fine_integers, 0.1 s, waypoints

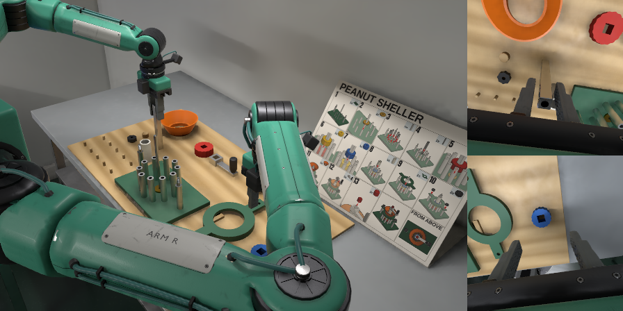R 483 -381 150, 0 0 -100, -17 -98 0, 70. L 637 144 131, 0 0 -100, -17 -99 0, 28. Camera -71 -777 723, 63 55 -54, 66 -75 1
48340,-38142,14986,-31266,2751,50,7004,63684,14383,13068,31296,-2688,-11,2809

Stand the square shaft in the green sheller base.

48304,-38093,14987,-31320,2737,95,7064,63834,14515,12068,31311,-2683,-14,2809
